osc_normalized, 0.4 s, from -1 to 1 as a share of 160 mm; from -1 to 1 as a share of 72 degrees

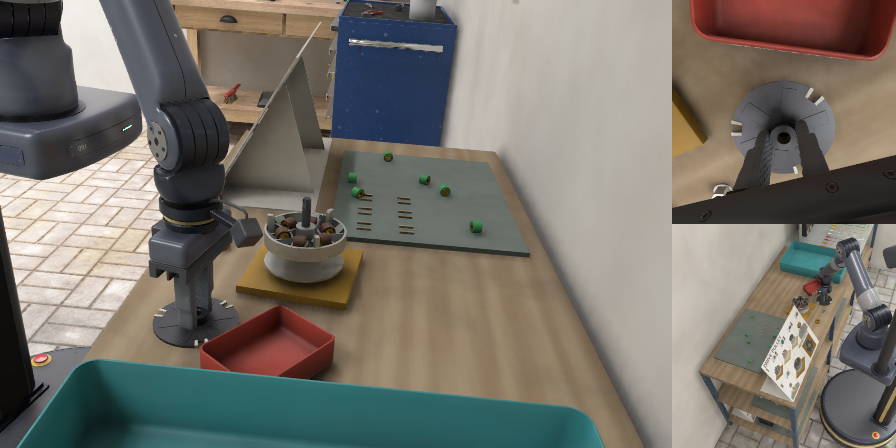R 485 -248 17, 0 0 -100, -2 -100 0, 26. Base. Camera 796 -797 445, -22 87 -44, 96 28 7

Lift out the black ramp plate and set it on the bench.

[-0.001, 0.001, -0.003, 0.000, 0.000, 0.000, 0.19, 0.000, 0.000, 0.000]
